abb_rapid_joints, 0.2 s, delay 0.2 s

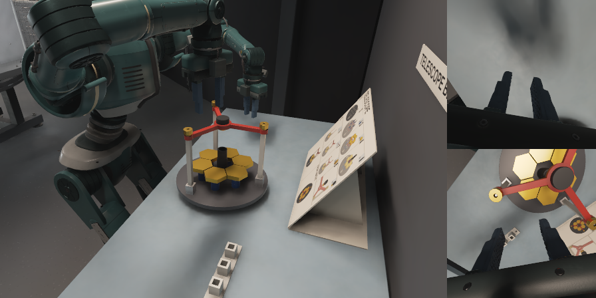R joints 123 35 -98 115 -62 89 107, 360 -103 1101, 2 -1 -100, 49 87 0, 50. L joints 98 76 -107 124 -94 81 -72, 358 318 910, 0 0 -100, 87 -50 0, 28. Torso joints 385. Base. Camera 622 -753 1382, -28 82 -50, 94 33 1
T_ROB_R: MoveAbsJ [123.3,35.1,-98.4,114.7,-62.1,89.2,107.0], vmax, fine, tool0;
T_ROB_R: g_MoveTo 50.4;
T_ROB_L: MoveAbsJ [97.8,75.7,-107.3,123.7,-93.7,80.9,-71.7], vmax, fine, tool0;
T_ROB_L: g_MoveTo 28.3;
Set_torso [385.5];
Set_base [0.0,0.0,0.0];

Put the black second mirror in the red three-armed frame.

T_ROB_R: MoveAbsJ [126.1,44.8,-99.2,115.9,-60.7,94.3,99.7], vmax, fine, tool0;
T_ROB_L: MoveAbsJ [97.9,75.7,-107.3,123.6,-93.7,80.9,-71.7], vmax, fine, tool0;
Set_base [0.0,0.1,0.0];
